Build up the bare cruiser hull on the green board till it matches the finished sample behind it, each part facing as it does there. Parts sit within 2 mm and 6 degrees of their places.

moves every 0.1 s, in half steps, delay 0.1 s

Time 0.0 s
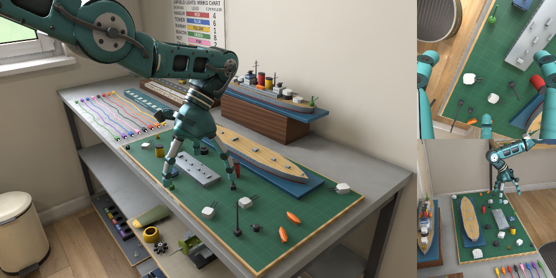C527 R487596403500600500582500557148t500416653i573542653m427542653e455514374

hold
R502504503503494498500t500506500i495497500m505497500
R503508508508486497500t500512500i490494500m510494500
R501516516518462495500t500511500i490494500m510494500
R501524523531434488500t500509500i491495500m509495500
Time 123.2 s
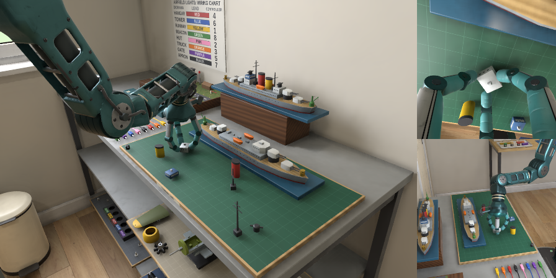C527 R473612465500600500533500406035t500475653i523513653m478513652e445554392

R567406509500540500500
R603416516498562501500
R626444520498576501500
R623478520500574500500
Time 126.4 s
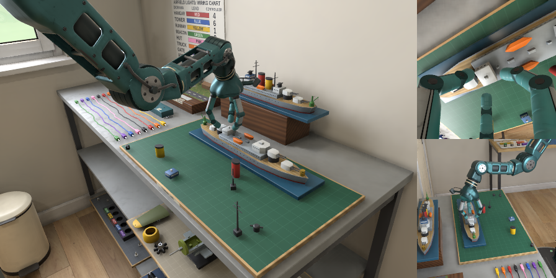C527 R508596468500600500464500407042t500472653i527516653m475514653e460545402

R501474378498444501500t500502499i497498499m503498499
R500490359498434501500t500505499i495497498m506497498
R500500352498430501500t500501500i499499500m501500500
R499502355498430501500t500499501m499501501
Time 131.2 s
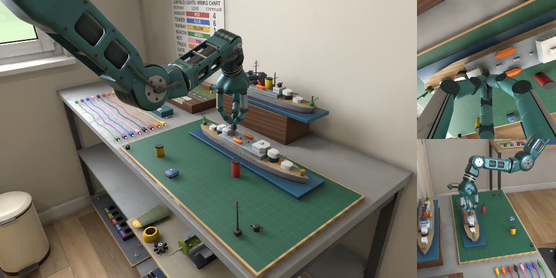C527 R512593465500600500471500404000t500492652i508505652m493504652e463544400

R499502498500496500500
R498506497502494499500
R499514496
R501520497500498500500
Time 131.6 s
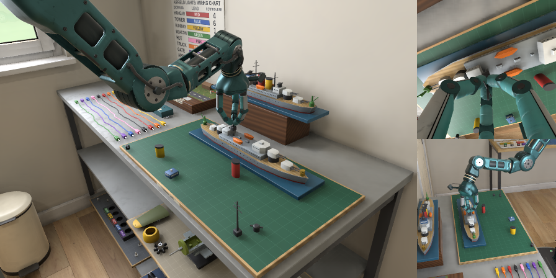C527 R512594465500600501474501404000t500492652i508505652m493504652e463544400

R500520500
R500516500
R500512500
R500510500
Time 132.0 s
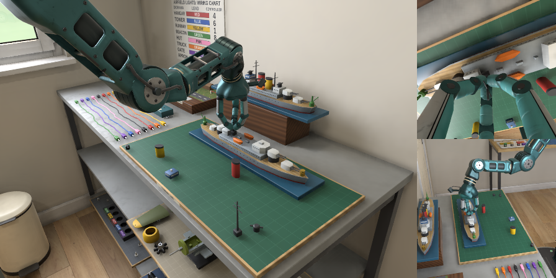C527 R512598465500600500474500403000t500492652i508505652m493504652e462545399

R500506500
hold
hold
Rt500501500i497498499m503499499
R499500498t500501500i499500500m500500501
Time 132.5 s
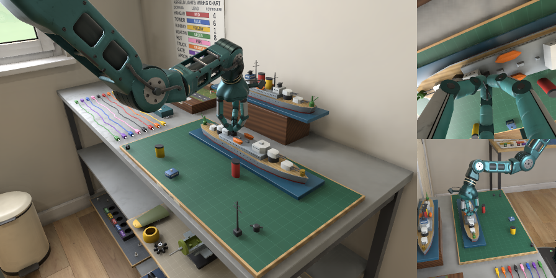C527 R512599465500600501474501403000t500492652i508505652m493504652e462545399

Rt500499500i501500500m499500500
Rt500498499i501501499m499501499
R500500500t500497499i502501499m498501499
Rt500497500i503502500m497502500
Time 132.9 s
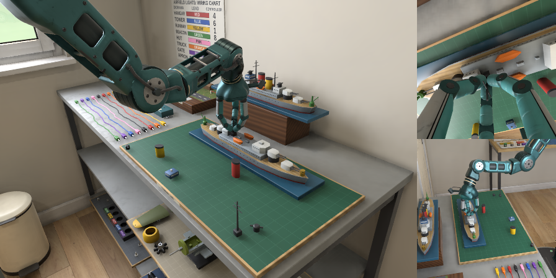C527 R512599464500600501474501403003t500491652i509505652m492505653e462545399

Rt500492500i507504500m492505500
Rt500487501i511507500m488507500
R500498500
R500496500t500493501
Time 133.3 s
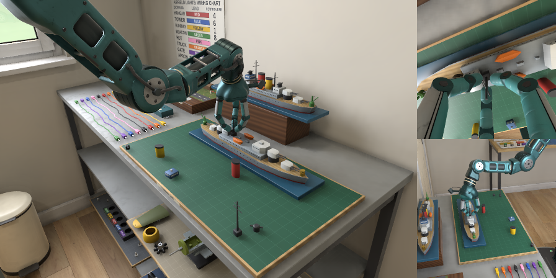C527 R512599464500600500474500403019t500482652i515509652m485509652e462545399

R500494500
R500492500
R494476499
R484462499500496500500
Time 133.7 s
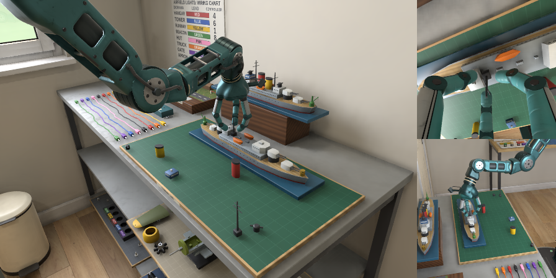C527 R512597465500600501474501403033t500475653i521512652m479512652e462545399

R448454495500484500500
R408456490498474501500
R374474487498464501500
R355492483498458501500
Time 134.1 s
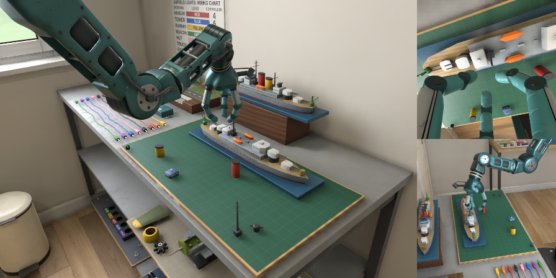C527 R502589463500600501484501401033t500475653i521512652m479512652e457548397

R348504481498456501500
R352514483498458501500
R370548485498462501500
R394578488498470501500
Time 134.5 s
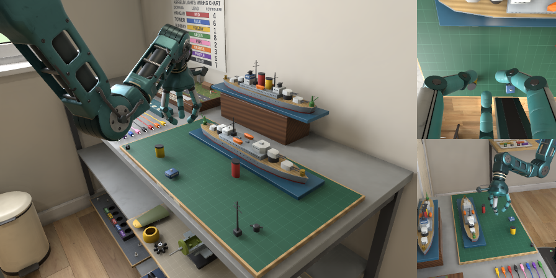C527 R470589460501600500515500401033t500475653i521512652m479512652e443556389

R437576493499482503500
R473554497499492503500
R494528499
R500510500
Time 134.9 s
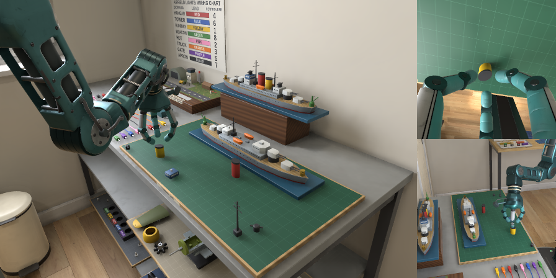C527 R455603458500600499530499405033t500475653i521512652m478512652e436559382

hold
hold
R500504500502500499500
R500512500
